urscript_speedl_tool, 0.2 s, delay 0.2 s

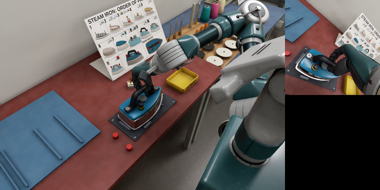R 0 566 573, 0 100 0, -72 0 69, 18, tips 15 28 124, 24 60 126, 6 61 125, -9 41 57, -21 40 52. Base. Camera 707, 0 72 69, 100 0 0

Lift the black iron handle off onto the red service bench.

speedl(in_tool([0.001, 0.002, -0.019, 0.00, 0.00, 0.00]), a=5)
rq_move(248)
set_thumb([0.000, 0.000, 0.000])
set_index([0.000, 0.000, 0.000])
set_middle([0.000, 0.000, 0.000])
set_ring([-0.001, 0.005, -0.004])
set_little([-0.003, 0.006, -0.006])
set_base([0.000, 0.000, 0.00])
